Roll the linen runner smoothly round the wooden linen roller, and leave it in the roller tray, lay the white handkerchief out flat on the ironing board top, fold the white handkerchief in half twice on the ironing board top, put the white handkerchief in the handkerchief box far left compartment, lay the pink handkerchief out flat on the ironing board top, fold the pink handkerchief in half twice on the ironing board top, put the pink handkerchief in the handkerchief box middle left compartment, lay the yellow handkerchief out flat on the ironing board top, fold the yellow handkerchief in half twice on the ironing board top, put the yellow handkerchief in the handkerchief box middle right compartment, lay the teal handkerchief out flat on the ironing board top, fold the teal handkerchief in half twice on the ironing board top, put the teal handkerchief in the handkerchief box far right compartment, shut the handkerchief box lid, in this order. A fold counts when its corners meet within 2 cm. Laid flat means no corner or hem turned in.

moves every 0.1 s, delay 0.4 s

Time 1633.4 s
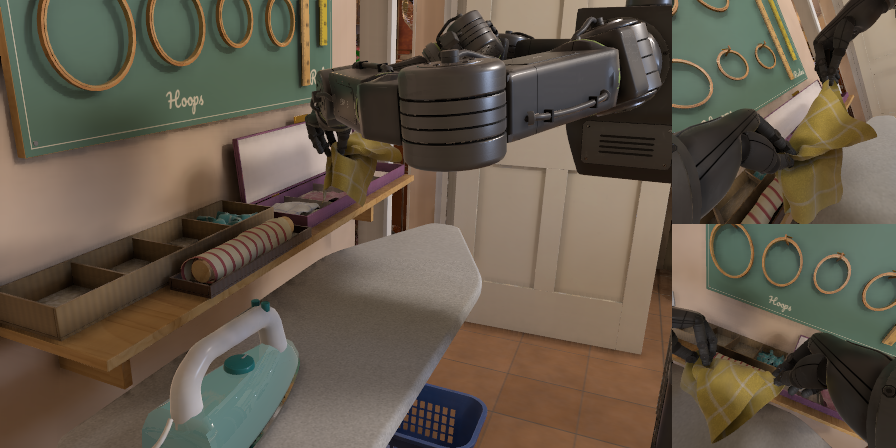C517 R520528522460587472416477549000t513539605i519543606m505542607r490538602l476540592e593507590 L500541495513586550541542419000t509467605i518460605m504456607r489461602l477460592e525514383

R501501501502503506500e499484498 L501501497501499499500t500509500i500489499m500490500r500491500l500492500
R501502501502504506500e498482497 L500502494501497495500t499515500i500487500m500485500r500487500l500488500
R501501501501504507500e498479496 L498501489502494489500t499514500i500488501m500486500r500485500l498485500
R501501501501504507500e497476494 L496503482502492485500m500491500l500489500
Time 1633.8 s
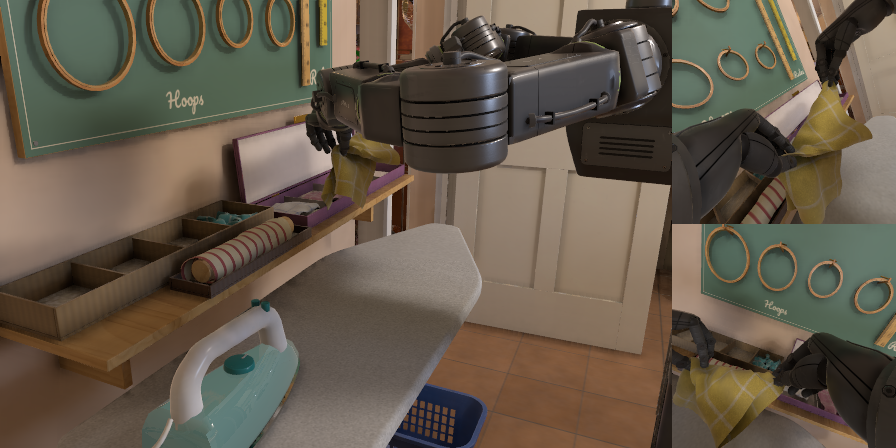C517 R520528523454585475419471551000t513539605i519543606m505542607r490538602l476540592e593503590 L500540494513586550541542419004t513469605i517453606m503452605r490453602l477451592e526514382

R501501501501504508500e498473493 L494505476502490482500l500493499
R501501501501504508500e497469491 L494508472502490481500
R501501502501504508500e497467489 L494511472502490481500t500499500i500501500m500501500r500501500l501500500
R501500502501504507500e497467488 L496513474503491481500t500499500m500501500
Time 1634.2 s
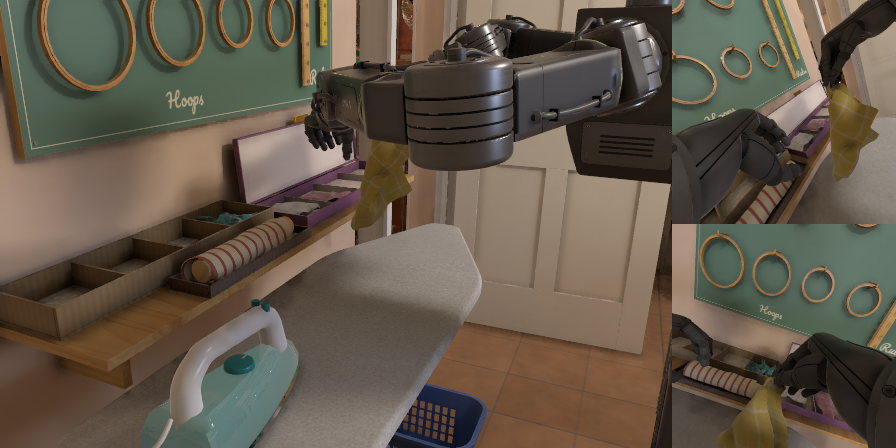C517 R519529523448583479423465553000t513539605i519543606m505542607r490538602l476540592e592498589 L500540493515585551545540420031t513482605i517439605m503439605r489440602l476439592e527513381

R501500503501503506500e497470487 L498515476505491482500t500498500i500502500m500502500r500502500l500502500
R501501502501503505500e496471486 L500518479505491483500t500494500i500502500
R501501501501503504500e496471484 L500521481506491484500t500498500i500502500m500502500r500502500
R501502500501503504500e495470481 L500524482506491484500t500496500i500503500r500502500l500502500
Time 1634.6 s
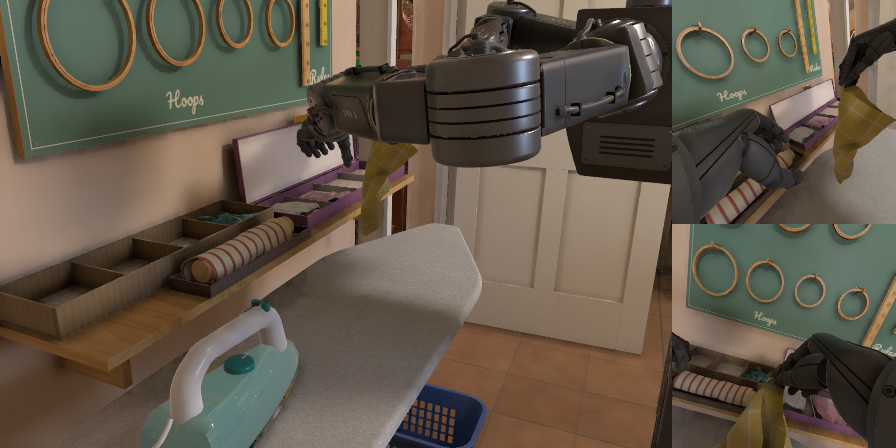C517 R519528523440578482428458556000t512539605i519542606m505542607r490538602l476540592e592490586 L498542485525579555560532427039t513486605i518435605m503435605r489434602l477433591e532511376

R501501501500502504500e495469479 L500527483506491484500t499500500m500502500r500503500l500503500
R501501501500502505500e494468476 L502531484506491484500t500495499i500502500
R501501501500502504500e495469475 L503533487505492485500t500501500
R502501501501502503500e496478480 L503527490503494488500t500501500m500501500
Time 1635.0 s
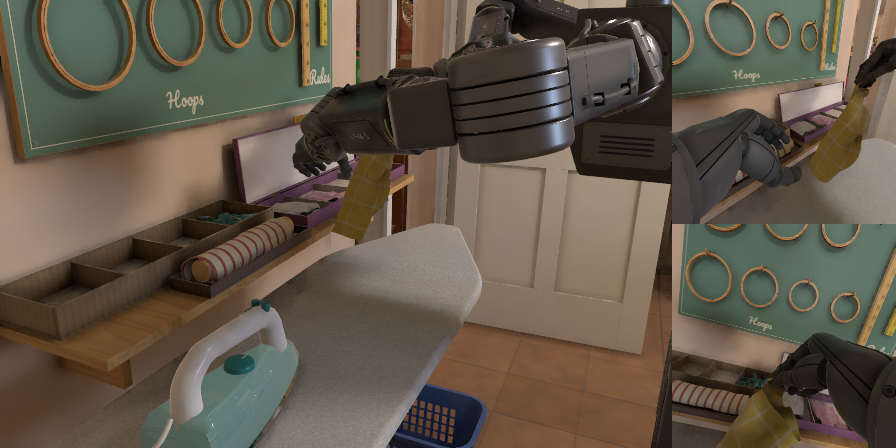C517 R519528524435574484433453558000t512539605i519542606m505542607r490538602l476540592e590481582 L498547479534571562572523434033t513482605i517437605m503437605r489436602l477435591e536510373

Re498487487 L502516494502496493500
hold
hold
hold
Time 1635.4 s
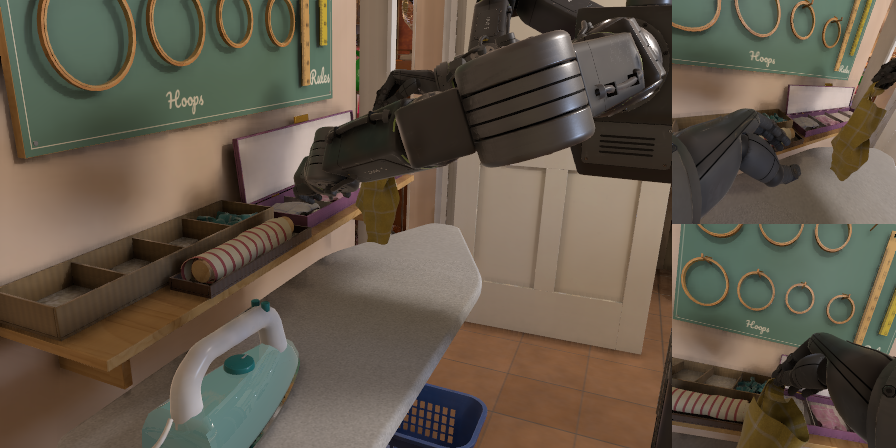C517 R518529524431571486436450559000t512539605i519542606m505542607r490538602l476540592e589471576 L498555474539560570581514442028t513480604i517440605m503439605r489439602l477437591e538510371

hold
R501501500
hold
hold
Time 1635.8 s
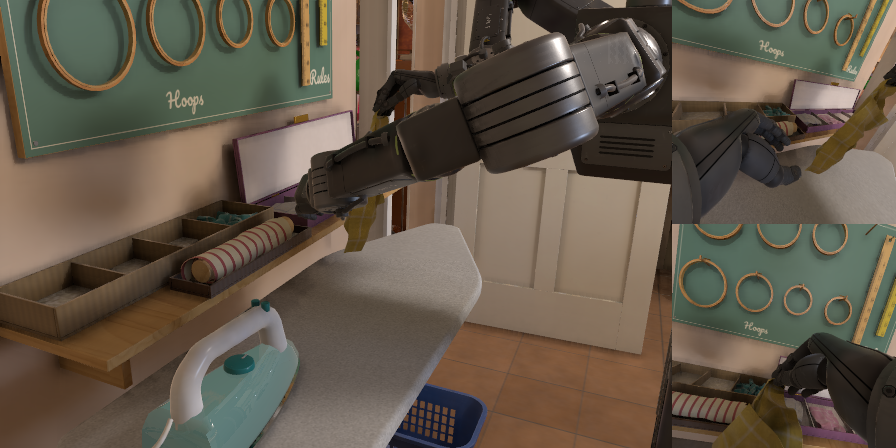C517 R518529525430570487438449559000t512539605i519542606m505542607r490538602l476540592e588468573 L498559473540556572583510445030t512482604i517440605m503439605r489439602l477437591e538511371

hold
hold
hold
hold
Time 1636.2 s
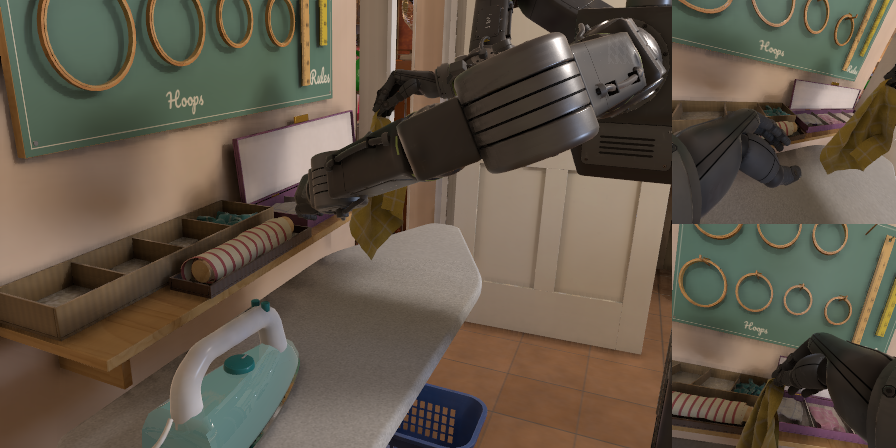C517 R518529525430570487438449559000t512539605i519542606m505542607r490538602l476540592e588468573 L498559473540556572583510446030t512482604i517440605m503439605r489439602l477437591e538511371

hold
hold
hold
hold
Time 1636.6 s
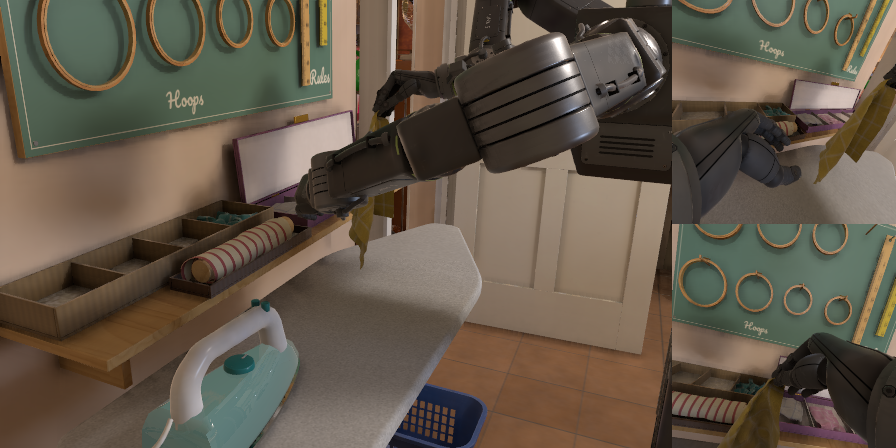C517 R518529525430570487438449559000t512539605i519542606m505542607r490538602l476540592e588468573 L498559473540556572583510445030t512482604i517440605m503439605r489439602l477437591e538511371

hold
hold
hold
hold
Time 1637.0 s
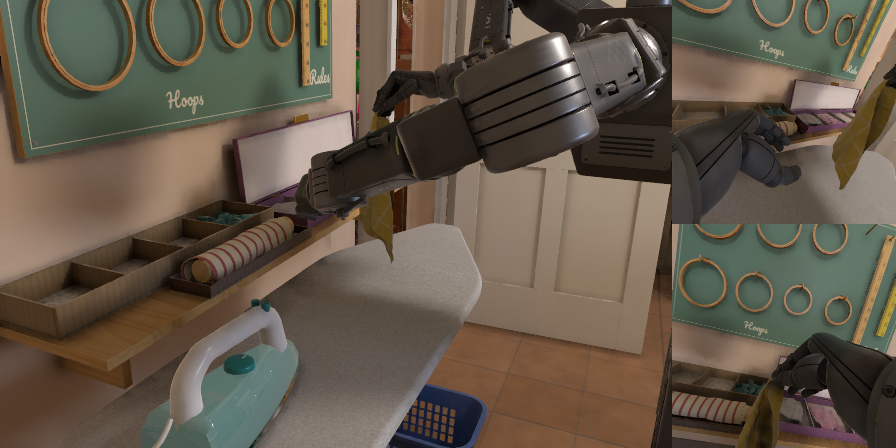C517 R518529525430570487438449559000t512539605i519542606m505542607r490538602l476540592e588468573 L498559473540556572583510445030t512482604i517440605m503439605r489439602l477437591e538511371

hold
hold
hold
hold
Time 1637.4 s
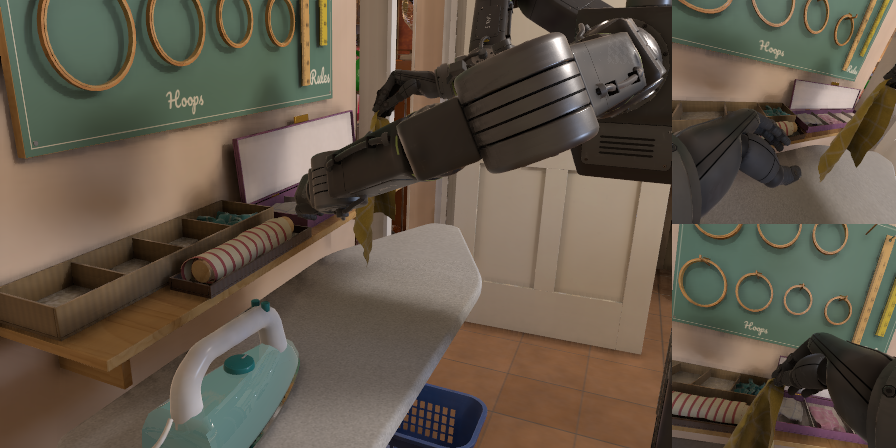C517 R518529525430570487438449559000t512539605i519542606m505542607r490538602l476540592e588468573 L498559473540556572583510445030t512482604i517440605m503439605r489439602l477437591e538511371

hold
hold
hold
hold
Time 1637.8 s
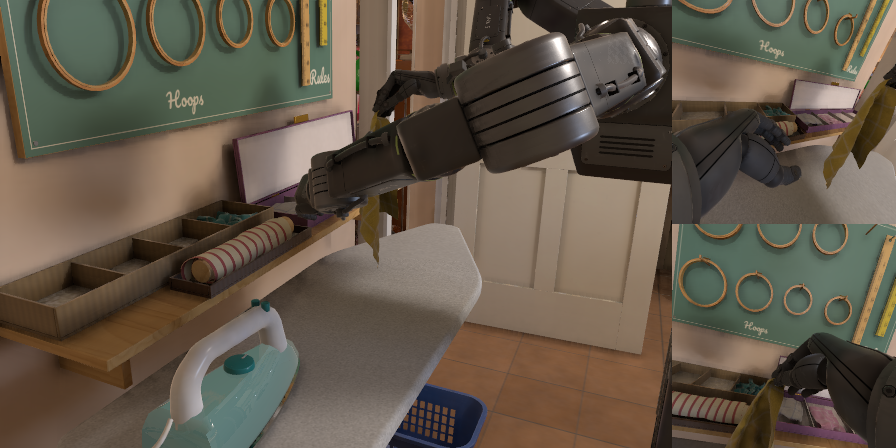C517 R518529525430570487438449559000t512539605i519542606m505542607r490538602l476540592e588468573 L498559473540556572583510445030t512482604i517440605m503439605r489439602l477437591e538511371

hold
hold
hold
hold
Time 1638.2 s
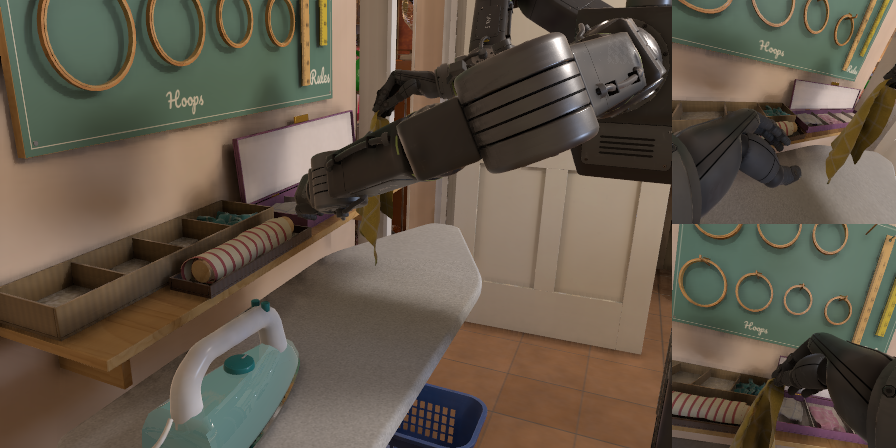C517 R518529525430570487438449559000t512539605i519542606m505542607r490538602l476540592e588468573 L498559473540556572583510445030t512482604i517440605m503439605r489439602l477437591e538511371

hold
hold
hold
hold
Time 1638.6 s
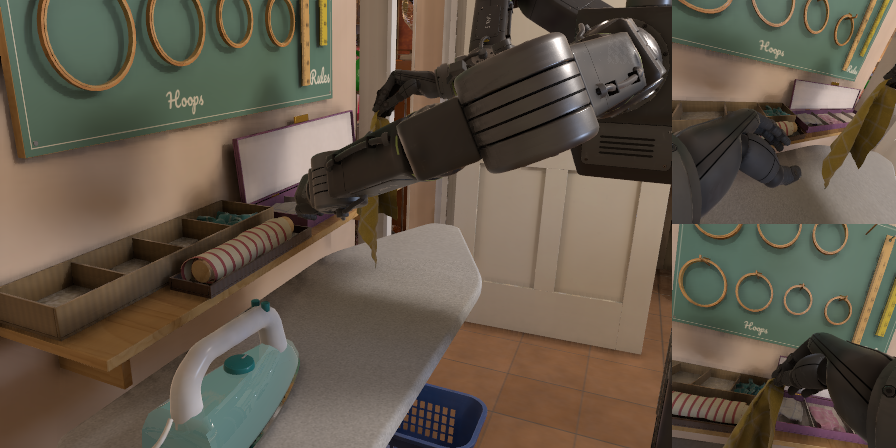C517 R518529525430570487438449559000t512539605i519542606m505542607r490538602l476540592e588468573 L498559473540556572583510445030t512482604i517440605m503439605r489439602l477437591e538511371

hold
hold
hold
hold
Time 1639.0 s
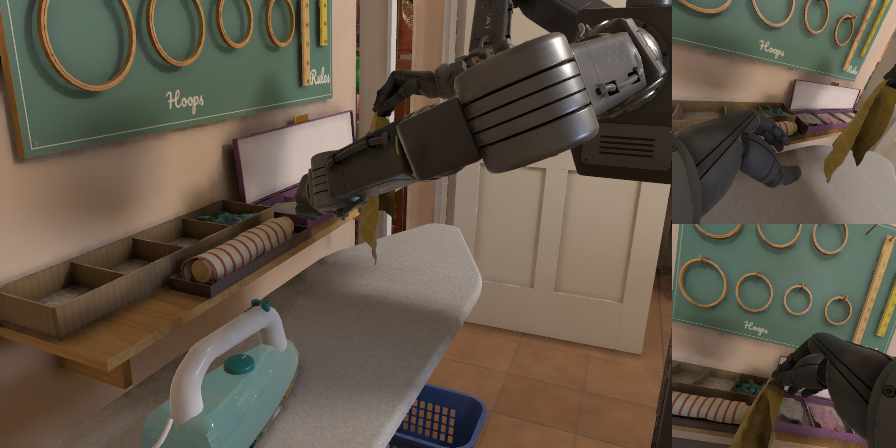C517 R518529525430570487438449559000t512539605i519542606m505542607r490538602l476540592e588468573 L498559473540556572583510445030t512482604i517440605m503439605r489439602l477437591e538511371

hold
R500500501503497498500
R499499502506494496500
R497499502510491493500
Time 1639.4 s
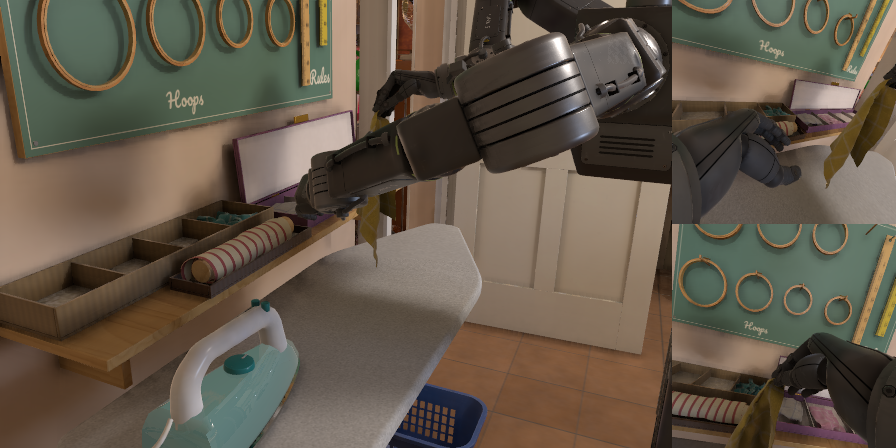C517 R518529525430570487438449559000t512539605i519542606m505542607r490538602l476540592e588468573 L498559473540556572583510445030t512482604i517440605m503439605r489439602l477437591e538511371

R497499502511489492500
R497499501512489492500
R497499501512488492500e512494506
R496499501512489492500e511495505
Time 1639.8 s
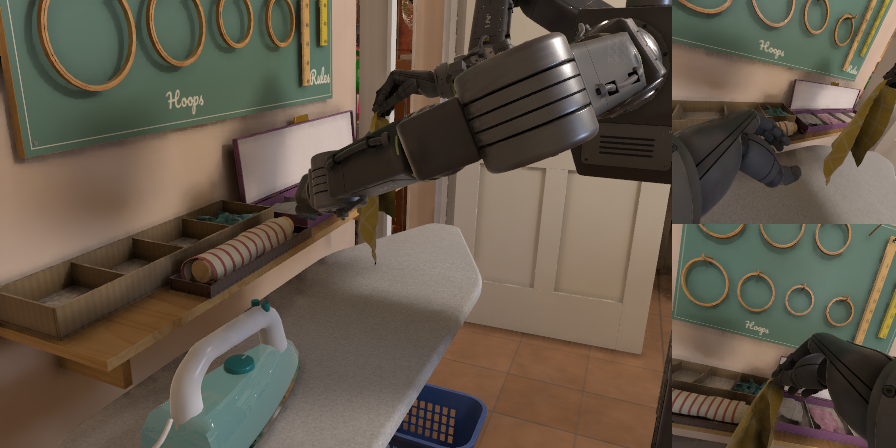C517 R518529525432572487435449557000t512539605i519542606m505542607r490538602l476540592e589467573 L498559473540556572583510445030t512482604i517440605m503439605r489439602l477437591e538511371

R496500502511489491500e510494503
R496501502511489491500e509490498
R496501502511489491500e508487495
R496501501512488492500e507486492
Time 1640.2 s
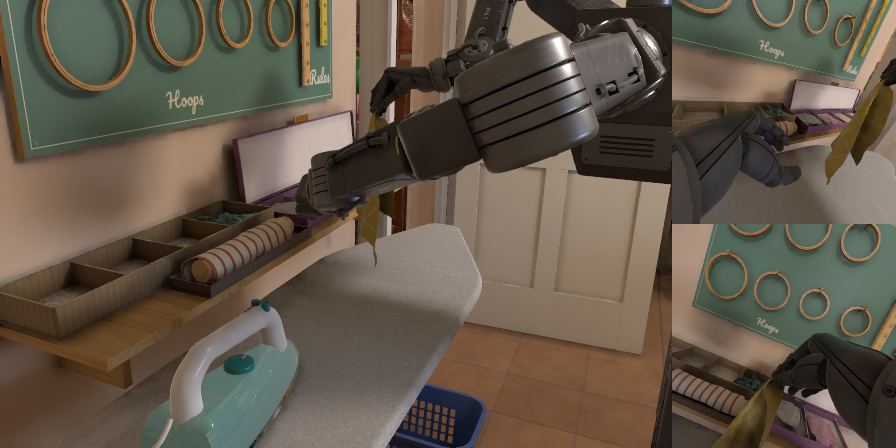C517 R517529525439579489426449543000t512539605i519542606m505541607r490538602l476540592e593464573 L498559473540556572583510445030t512482604i517440605m503439605r489439602l477437591e538511371

R496500501512488492500e506485491
R496501502512488492500e504489493
R496501502512489491500e503493496
R495502501512489491500
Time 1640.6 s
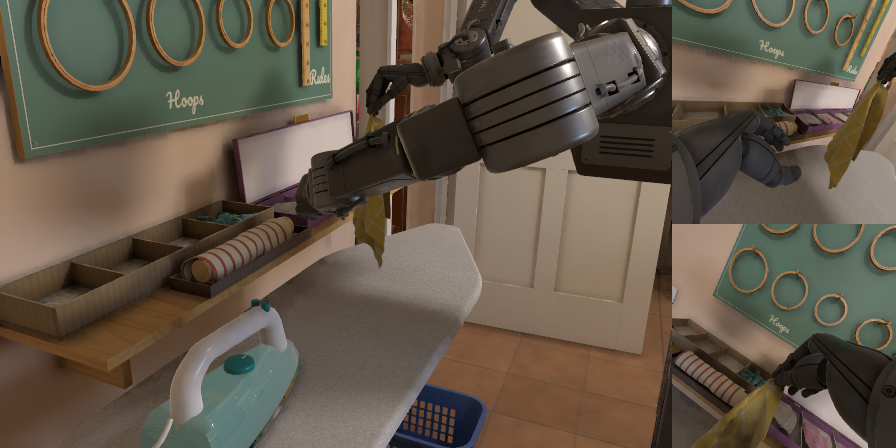C517 R515529526448585492417452527000t512539605i519543606m505541607r490538602l476540592e595462574 L498559473540556572583510445030t512482604i517440605m503439605r489439602l477437591e538511371

R495502501512489492500e500495494
R495502500511489492500e499495494
R496501500512489492500e499496495
R497501500514490493500e496496492
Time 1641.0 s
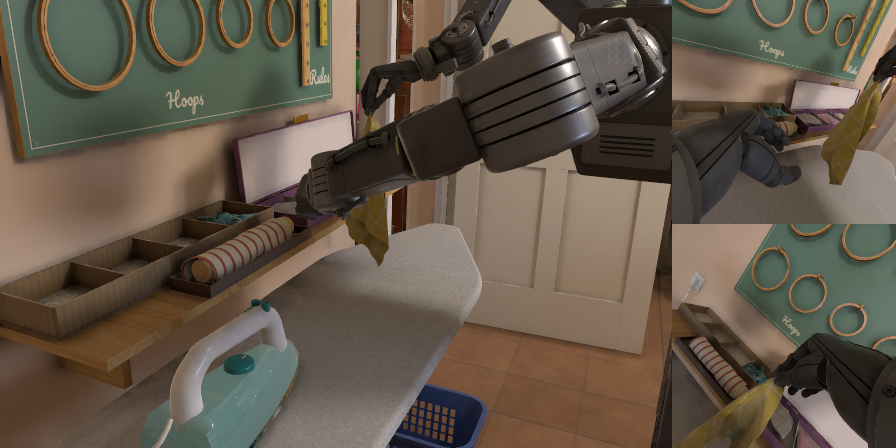C517 R514529526457590498410457511000t512539605i518543606m505541606r490538602l476540592e597458571 L498559473540556572583510445030t512482604i517440605m503439605r489439602l477437591e538510371

R497501500516492495500e494493486
R497502500518493496500e492494484
R496503500519494497500e490496485
R496504499520494497500e488500487
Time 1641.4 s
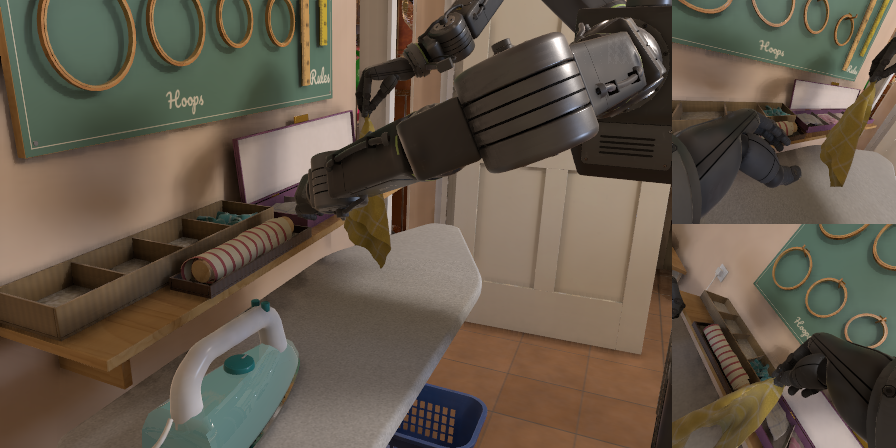C517 R512530527465594505406465495000t512539605i518543606m505541606r490538602l476540592e597457569 L498559473540556572583510445030t512482604i517440605m503439605r489439602l477437591e538511371

R495504499520495497500e487503489
R495504499520495497500e486504490
R495503499520495497500e486506492
R496503499520494497500e486507493
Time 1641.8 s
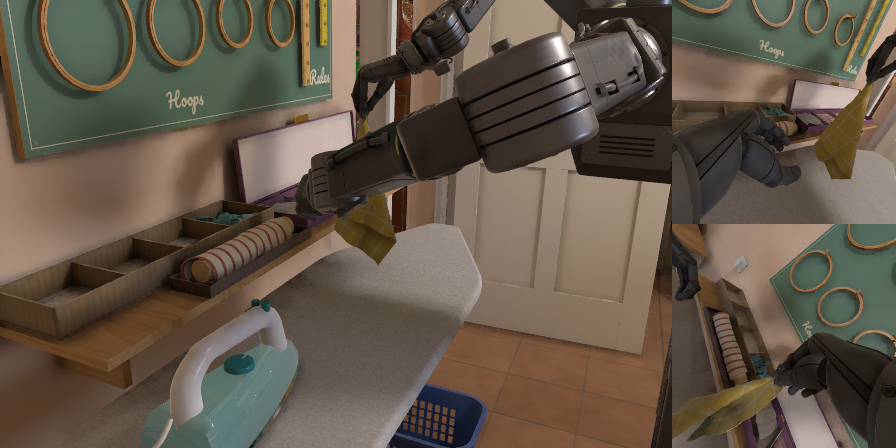C517 R511530527469593518406472482000t512539605i518543606m505541606r490538602l476540592e595455565 L498559473540556572583510445030t512482604i517440605m503439605r489439602l477437591e538511371

R496504499519494497500e486508494
R496504499519494498500e486509494
R496504499519494498500e486510494
R496504499520494498500e486511495
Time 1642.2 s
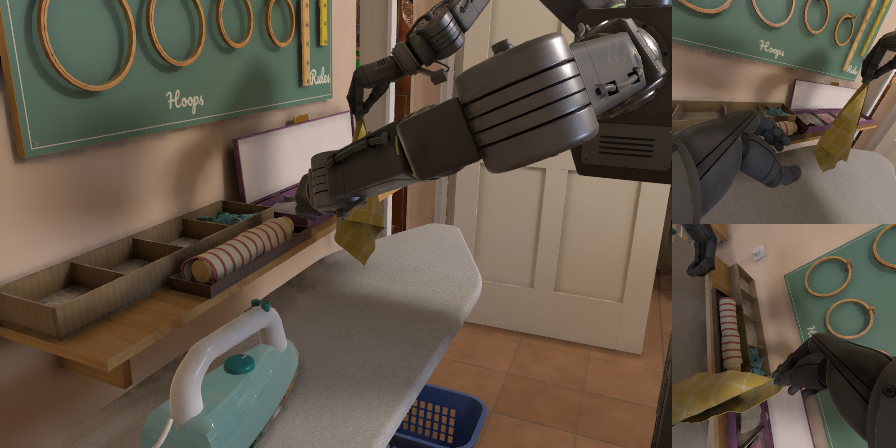C517 R509531528471589536406480472000t512539605i518542606m505541606r490538602l476540592e591456562 L498559473540556572583510445030t512482604i517440605m503439605r489439602l477437591e538511371

R496504499519495497500e486512495
R498504499514496498500e489509497
R499502500e494506498
hold
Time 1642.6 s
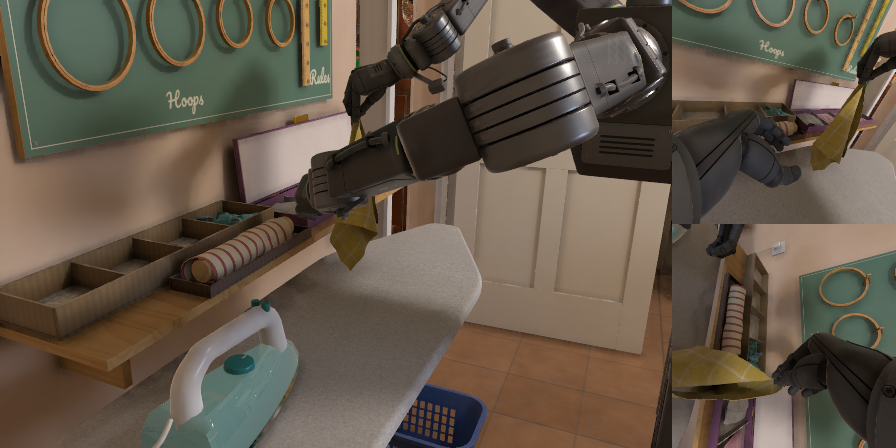C517 R507532528470580552408490463000t512539605i518542605m505541606r490538602l476540592e586459561 L498559473540556572583510446030t512482604i517440605m503439605r489439602l477437591e538511371

hold
hold
hold
hold
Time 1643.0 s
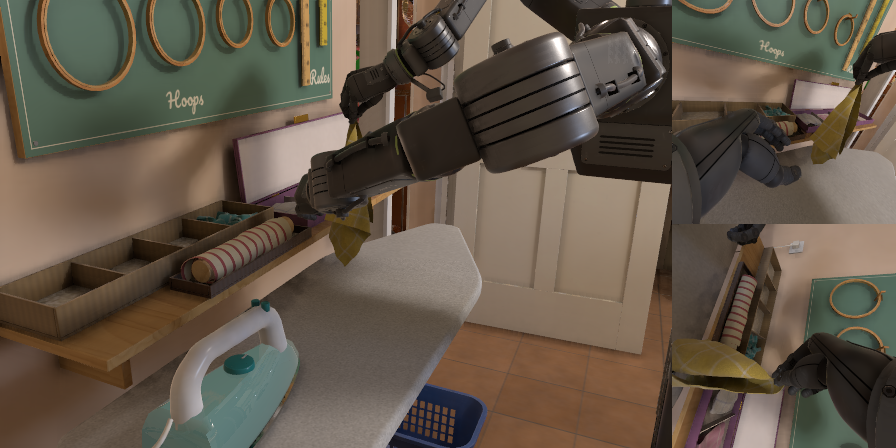C517 R506533528470572563410499457000t512539605i518542605m505541606r490538602l476540592e583462559 L498559473540556572583510446030t512482604i517440605m503439605r489439602l477437591e538511371

hold
R502501500
hold
hold
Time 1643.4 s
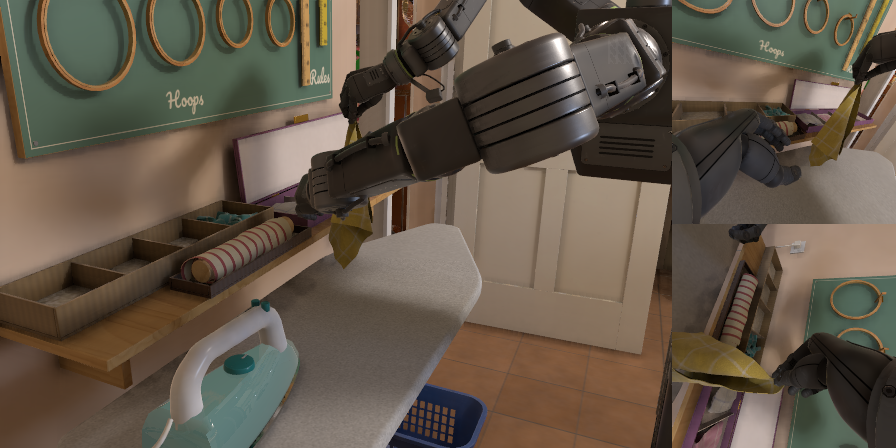C517 R506533528469571563410499457000t512539605i518542605m505541606r490538602l476540592e583462559 L498559473540556572583510445030t512482604i517440605m503439605r489439602l477437591e538511371

hold
hold
hold
hold
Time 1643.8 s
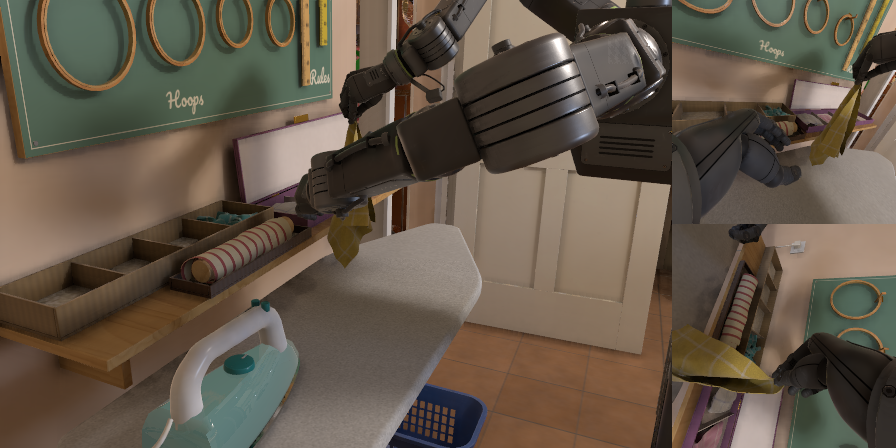C517 R506533528469571563410499457000t512539605i518542605m505541606r490538602l476540592e583462559 L498559473540556572583510445030t512482604i517440605m503439605r489439602l477437591e538511371

hold
hold
hold
hold
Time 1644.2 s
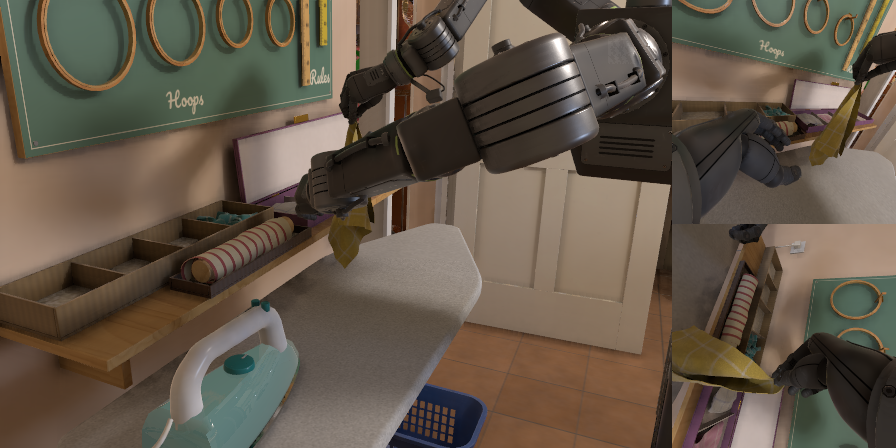C517 R506533528469571563410499457000t512539605i518542605m505541606r490538602l476540592e583462559 L498559473540556572583510445030t512482604i517440605m503439605r489439602l477437591e538511371

hold
hold
hold
hold
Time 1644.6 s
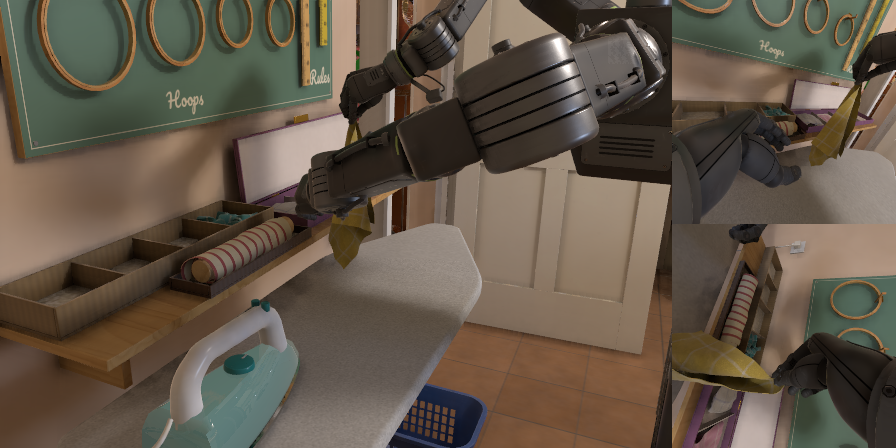C517 R506533528469571563410499457000t512539605i518542605m505541606r490538602l476540592e583462559 L498559473540556572583510445030t512482604i517440605m503439605r489439602l477437591e538511371

hold
hold
hold
hold
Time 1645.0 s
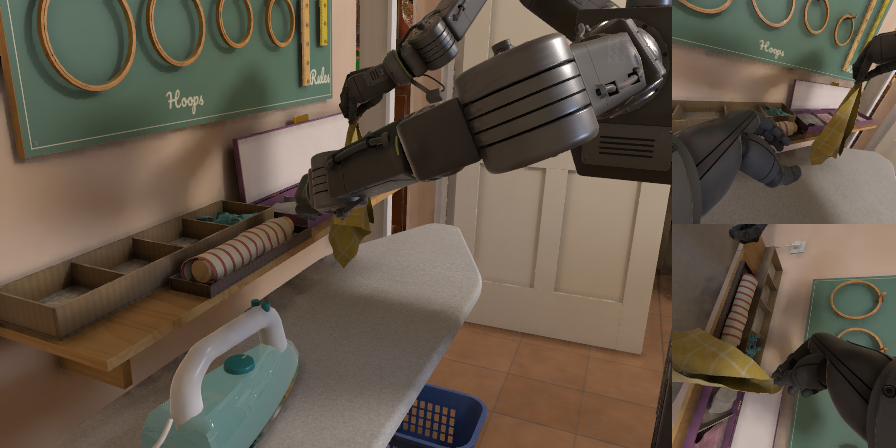C517 R506533528469571563410499457000t512539605i518542605m505541606r490538602l476540592e583462559 L498559473540556572583510445030t512482604i517440605m503439605r489439602l477437591e538511371

hold
hold
hold
R505499500e501501504 L502504506502503497500
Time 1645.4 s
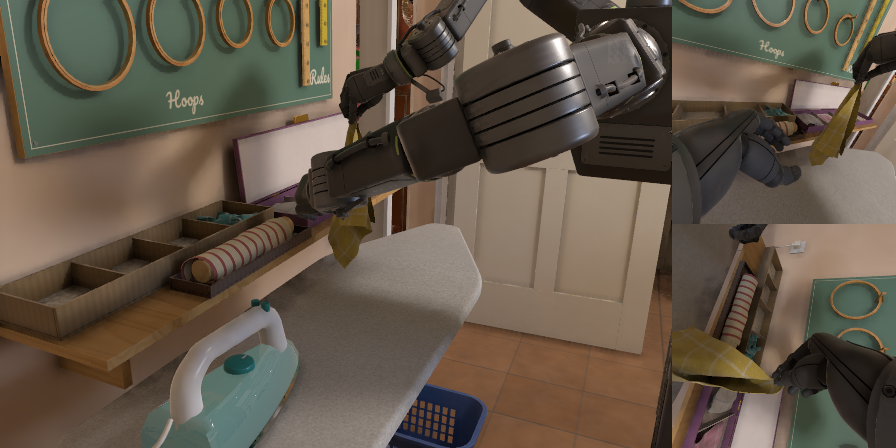C517 R506533528469571563410499457000t512539605i518542605m505541606r490538602l476540592e583462559 L498559473540556572583510445030t512482604i517440605m503439605r489439602l477437591e538511371

R508497499501499500500e503502508 L503507512504505495500
R510496499501498500500e504503511 L504510518505507492500
R511495499e505504512 L505511521506508491500
R512495498500497500500e505504512 L506510522507508491500
R512495497e505505512 L506510522507508491500
